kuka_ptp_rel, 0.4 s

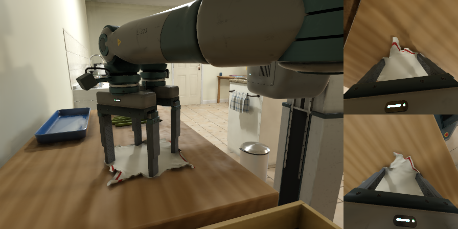R joints 90 -9 -96 80 -90 84 -147, 531 198 13, 1 1 -100, -83 56 0, 111. L joints 83 51 -86 104 85 -90 -72, 592 305 13, 0 0 -100, 82 -58 0, 117. Torso joints 677. Base. Camera 539 742 235, -10 -96 -24, -99 11 -2

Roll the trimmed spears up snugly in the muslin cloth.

R: PTP_REL {A1 0.03, A2 0.20, A3 -0.03, A4 0.30, A5 0.05, A6 0.05, A7 0.61}
R: GRIP(115.5)
L: PTP_REL {A1 0.01, A2 -0.05, A3 0.04, A4 -0.67, A5 0.26, A6 -0.14, A7 -0.67}
L: GRIP(114.0)
